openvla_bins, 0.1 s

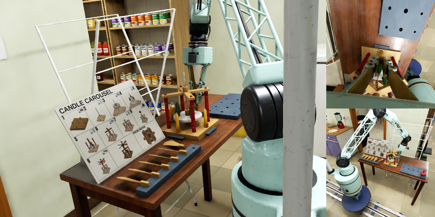R 158 -47 1551, -2 99 14, 83 9 -55, 12. Base. Camera 579, -11 -94 -31

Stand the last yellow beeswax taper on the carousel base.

128 130 128 128 128 128 0 128 128 128
